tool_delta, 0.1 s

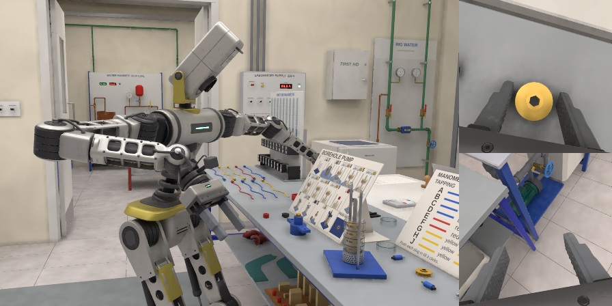R 3 289 875, 61 69 -38, -53 0 -85, 65. L 521 460 1886, 51 85 14, 26 0 -96, 52. Base. Camera 476, 0 13 99, 100 -1 0

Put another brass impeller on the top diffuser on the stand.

R500500500 L500500500500500500481 B500500500
